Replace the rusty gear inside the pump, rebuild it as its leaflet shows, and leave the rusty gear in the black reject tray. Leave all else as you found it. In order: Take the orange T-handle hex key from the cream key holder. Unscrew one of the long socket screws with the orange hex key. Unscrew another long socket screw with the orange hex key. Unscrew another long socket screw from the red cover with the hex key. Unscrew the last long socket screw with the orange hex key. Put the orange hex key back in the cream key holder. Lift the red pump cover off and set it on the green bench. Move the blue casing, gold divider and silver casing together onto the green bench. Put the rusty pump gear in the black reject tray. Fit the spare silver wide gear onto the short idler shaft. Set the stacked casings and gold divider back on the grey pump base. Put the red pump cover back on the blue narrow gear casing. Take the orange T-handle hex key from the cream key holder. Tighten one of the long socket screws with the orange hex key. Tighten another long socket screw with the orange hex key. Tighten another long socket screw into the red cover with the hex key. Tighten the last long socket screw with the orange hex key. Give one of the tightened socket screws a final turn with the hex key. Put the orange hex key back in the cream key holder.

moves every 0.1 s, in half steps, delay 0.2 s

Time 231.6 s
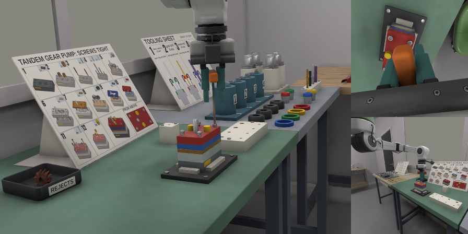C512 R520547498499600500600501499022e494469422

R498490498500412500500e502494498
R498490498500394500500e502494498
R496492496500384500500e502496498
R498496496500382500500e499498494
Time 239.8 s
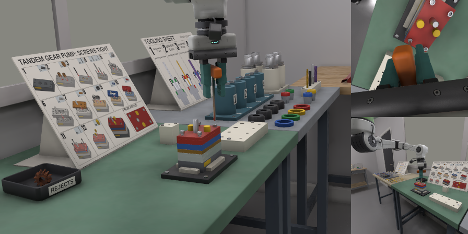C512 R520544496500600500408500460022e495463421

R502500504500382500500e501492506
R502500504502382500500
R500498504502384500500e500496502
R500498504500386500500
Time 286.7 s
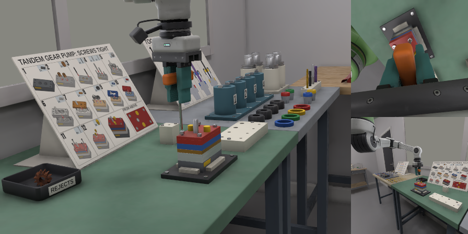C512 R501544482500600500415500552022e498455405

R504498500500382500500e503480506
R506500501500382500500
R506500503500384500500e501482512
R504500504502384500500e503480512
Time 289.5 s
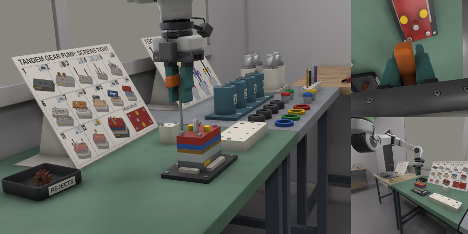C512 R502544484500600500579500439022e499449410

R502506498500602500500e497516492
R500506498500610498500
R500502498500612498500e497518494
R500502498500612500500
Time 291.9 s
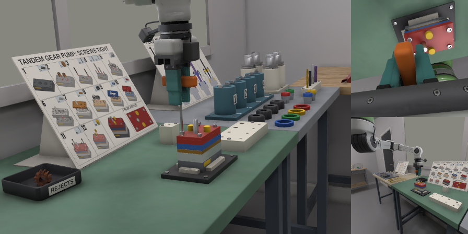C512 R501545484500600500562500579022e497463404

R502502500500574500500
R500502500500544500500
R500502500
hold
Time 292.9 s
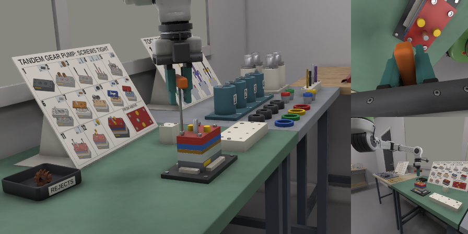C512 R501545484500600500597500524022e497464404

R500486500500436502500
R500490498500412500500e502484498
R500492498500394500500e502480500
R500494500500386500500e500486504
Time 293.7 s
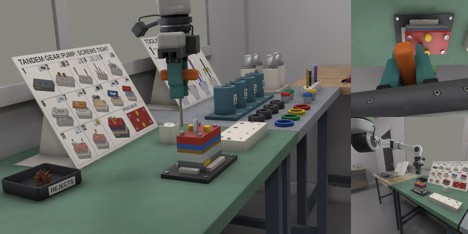C512 R501541484500600500520500598022e497460404

R502500498500382500500
R502500498500382500500e502482502
R502500500500382500500
R502498500500384500500e502482502
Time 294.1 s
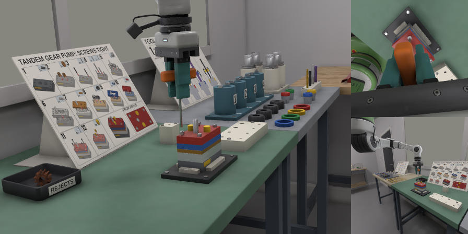C512 R501541483500600500438500579022e498457405

R502498500500384500500
R502498500500382500500e503482506
R502500500500382500500
R502500500500382500500e503482506
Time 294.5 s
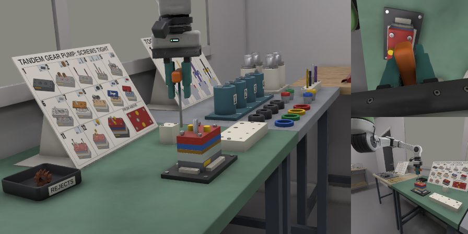C512 R501541483500600500400500493022e498453406

R502498502500382500500
R502498504502384500500e503482512
R502500502502384500500
R502498500500382500500e505476509
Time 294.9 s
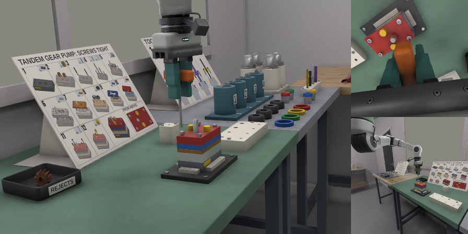C512 R502541483500600500433500426022e499451407

R500498500500382500500
R500498502500384500500e506476513
R500500502500386500500
R500500502500402500500e498508498
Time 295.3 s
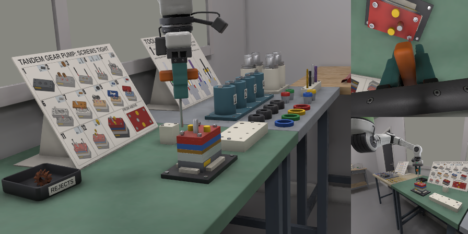C512 R502541483500600500514500401022e500446409

R500500502502424500500e492538481
R498498500502456500500
R500498500
hold
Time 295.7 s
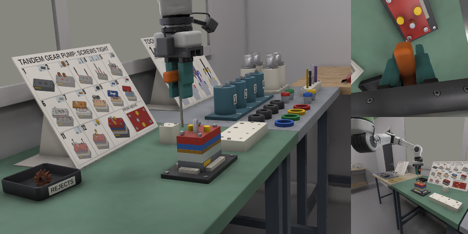C512 R502542484500600500576500435022e499448409

hold
R500510500
R500518500
R500518500
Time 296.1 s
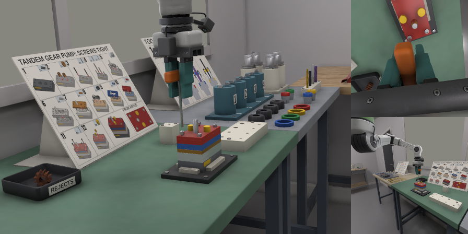C512 R502542484500600500580500440022e499449408

R500510500500504500500
R500504500500528500500
R500502500500558500500
R502502498500588500500
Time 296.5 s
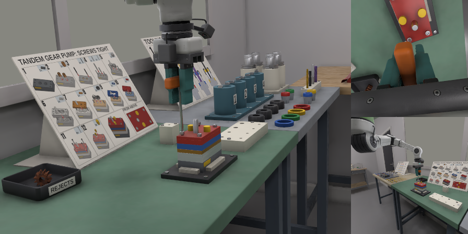C512 R502545484500600500579500439022e498451409

R502502498500610500500e497518494
R500502498500620500500
R500502498500620500500e499510494
R500502498500620500500
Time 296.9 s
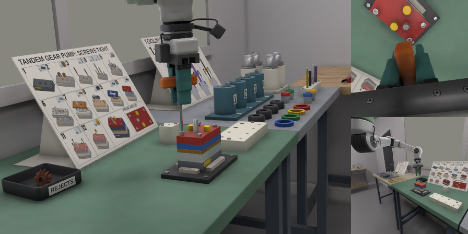C512 R502545483500600500520500402022e498455407

R500502498498620500500e498512496
R500502498500620500500
R500502498500620500500e499510494
R500502498500620500500
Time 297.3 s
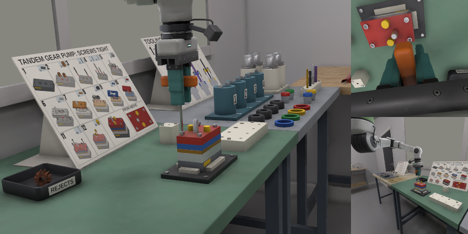C512 R502545483500600500446500416022e498457406

R498502500498620500500e498510498
R498502500500618500500
R498502500500618500500e500508496
R498502500500620500500
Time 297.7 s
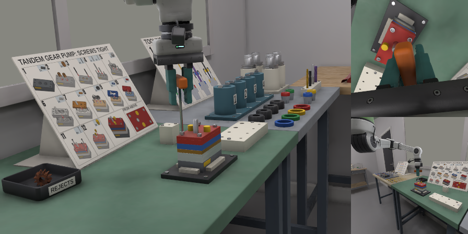C512 R502545483500600500401500489022e497459405

R500502500500620502500e500506498
R500502500500618502500
R500502500500618500500e498510502
R500502502498620500500
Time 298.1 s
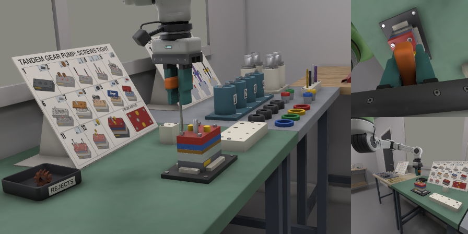C512 R501545483500600500428500570022e497461404

R500502502500620500500e500506500
R500502502500620500500
R500502500500620500500e500508498
R502502500500620500500
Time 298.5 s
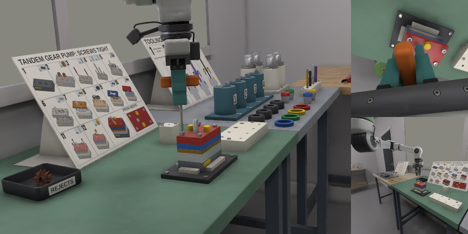C512 R501545483500600500508500600022e497463404

R502502500500616500500e500504498
R502502500500598500500
R502502500498574500500
R500496500498534500500
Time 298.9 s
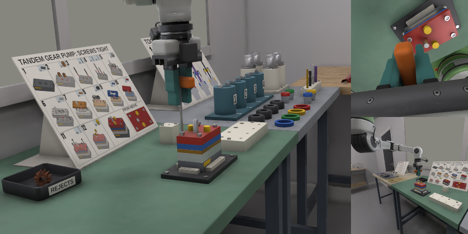C512 R501545484500600501587500549022e497465404

R500490500500494500500e500490504
R500486500500460500500e502482498
R500486500500438500500e502482500
R500490500500412500500e502486498
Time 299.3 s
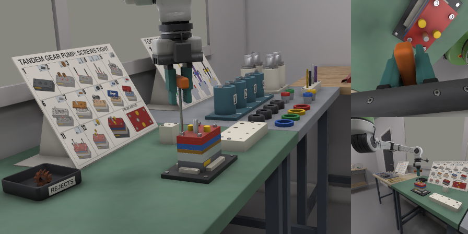C512 R501544484500600500595500532022e497464404

R498490498500394500500e502488498
R500494498500386500500e502490498
R500496500500384500500
R500498500500382500500e500490504
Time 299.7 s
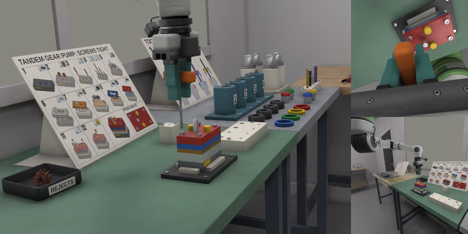C512 R501542483500600500559500581022e497461404

R500500498500382500500
R502500498500382500500e500488504
R502500498500384500500e502482502
R502498500500384500500
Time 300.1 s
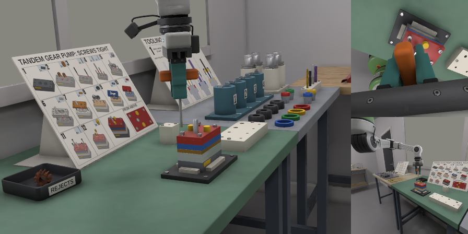C512 R501542483500600500477500597022e498459404

R502500500500382500500e502486502
R502498500500382500500
R502498500500384500500e500488504
R502500500500384500500e500486504
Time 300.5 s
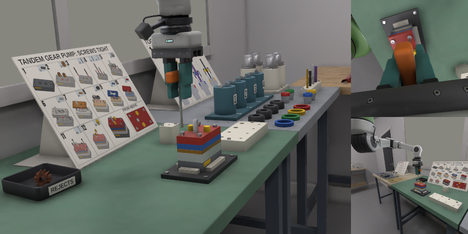C512 R501542483500600500411500545022e498456405

R502500500500382500500e503482506
R502500500500382500500
R502498500500382500500e503482506
R502498502500382500500e503478508
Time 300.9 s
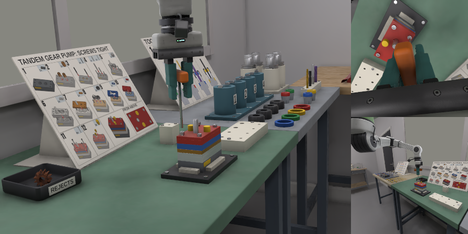C512 R502542483500600500408500461022e498453406

R502498502502384500500e505476509
R500500502502384500500
R500498502500382500500e503482510
R500500502500382500500
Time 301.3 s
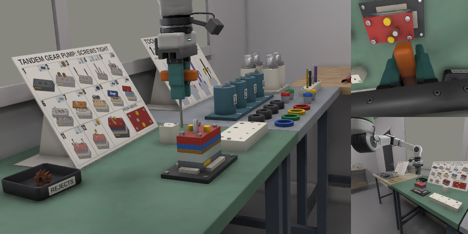C512 R502542483500600500471500404022e499449408

R500498502500386500500
R500498500502402500500e500504498
R500498500502424500500
R500500500500458500500
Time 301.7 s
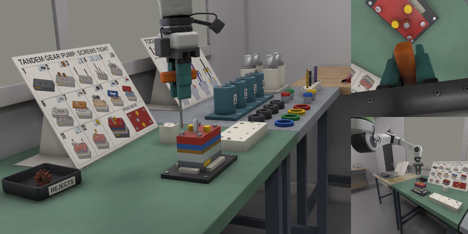C512 R502542484500600500561500421022e499447409

R500500500500484500500
hold
R500498500500500500500
R500500502
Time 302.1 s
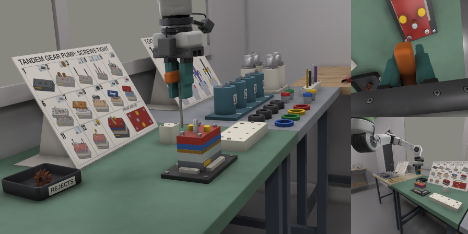C512 R502542484500600500580500440022e499447409

R500508500
R500516500
R500516500
R500512500500506500500
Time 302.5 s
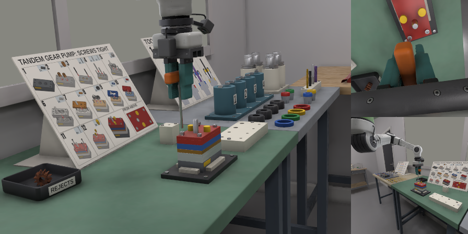C512 R502543484500600500580500441022e499448410

R502506500500530500500
R502502500500558500500
R502502498500588500500e498516496
R502502498500610500500
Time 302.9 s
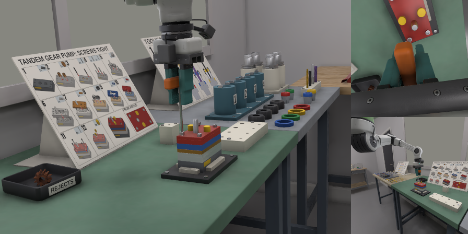C512 R502545484500600500575500433022e499450410

R502502498500618500500e497518494
R500502498500620500500
R500502498500620500500e499514494
R500502498500620500500
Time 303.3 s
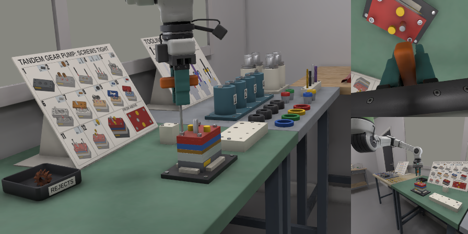C512 R502545483500600500499500400022e498454407

R500502498498620500500e498514496
R498502498498622500500e498512498
R498502498500622500500
R498502498500620500500e499512494
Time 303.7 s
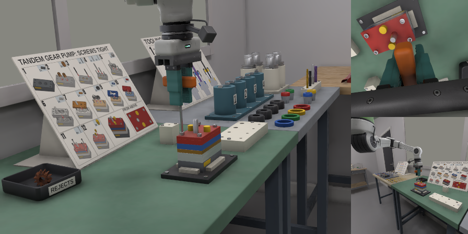C512 R502545483500600500430500429022e498456406

R498502500500618500500
R498502500500620500500e498510502
R498502500500620500500
R500502500500620502500e500510498
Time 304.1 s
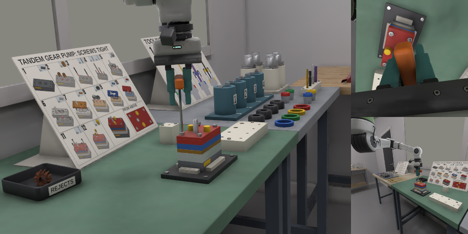C512 R501545483500600500400500510022e497459405

R500502500500618502500
R500502500500618500500e500508498
R500502500500620500500
R500502502500620500500e498510502
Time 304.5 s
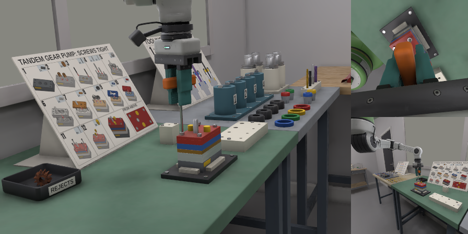C512 R501545483500600500454500589022e497461405

R500502502500620500500
R500502502500618500500e500506500
R500502500500618500500
R502502500500616500500e500504498
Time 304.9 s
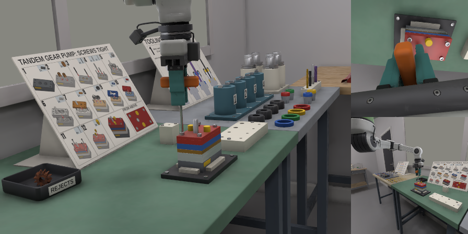C512 R501545484500600500540500592022e497463404

R502502500500600500500
R502502500500576500500
R500496500500534500500
R500490500500494500500
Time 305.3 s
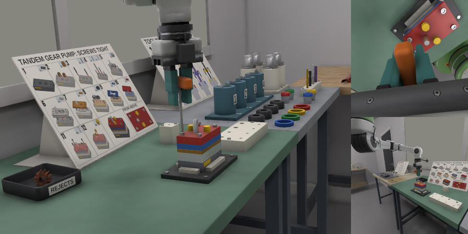C512 R501545484500600500590500543022e497464404

R500486500498460500500e501482506
R500486500498436500500e501482506
R500490500500412500500e502484500
R500490498502394500500e504486496
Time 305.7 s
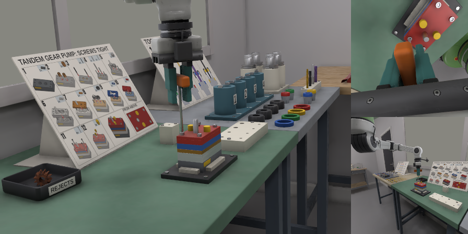C512 R501544484500600500591500541022e497463404

R500494498500386500500e502488500
R500496498500384500500
R500500500500382500500e501490506
R500500498500382500500
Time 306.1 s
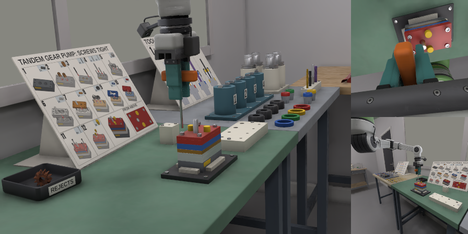C512 R501542483500600500540500592022e498460404

R500498498500384500500e502484502
R502500498500384500500
R502498500500382500500e503482506
R502500500500382500500
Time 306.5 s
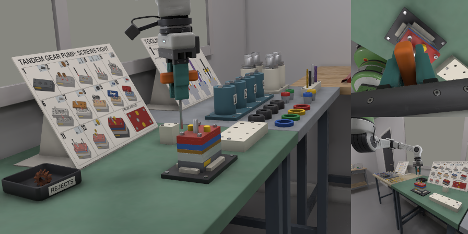C512 R501542483500600500447500585022e498457405

R502498500500382500500e503482506
R502498500500382500500
R502498500500384500500e501486508
R502500500500384500500e501486506
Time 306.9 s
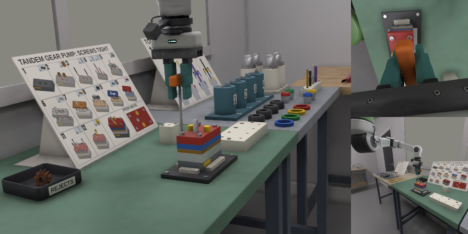C512 R501542483500600500401500513022e498454406

R502500500500382500500e503482508
R502500502500382500500e503482508
R502498502502384500500e505478507
R502498502502384500500
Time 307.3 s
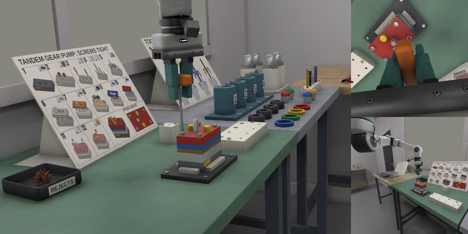C512 R502542483500600500426500433022e499450408

R500498502500382500500e503480510
R500500502500382500500
R500498502500382500500e505476511
R500500500502386500500
